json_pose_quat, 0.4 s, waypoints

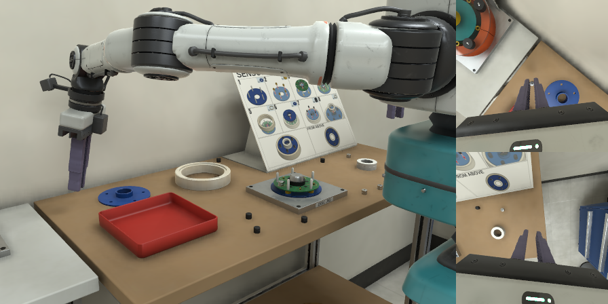R 419 -421 972, 0 0 -100, -29 -96 0, 22. L 627 460 906, 14 15 -98, 73 -69 0, 11. Base. Camera -253 765 1236, 74 -61 -29, -63 -77 0
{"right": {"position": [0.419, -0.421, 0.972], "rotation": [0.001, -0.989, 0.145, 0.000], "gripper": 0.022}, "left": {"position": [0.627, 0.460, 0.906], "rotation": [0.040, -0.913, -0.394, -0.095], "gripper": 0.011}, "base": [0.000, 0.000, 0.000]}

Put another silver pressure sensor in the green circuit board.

{"left": {"position": [0.549, 0.324, 0.925], "rotation": [0.038, -0.922, -0.375, -0.091], "gripper": 0.000}}
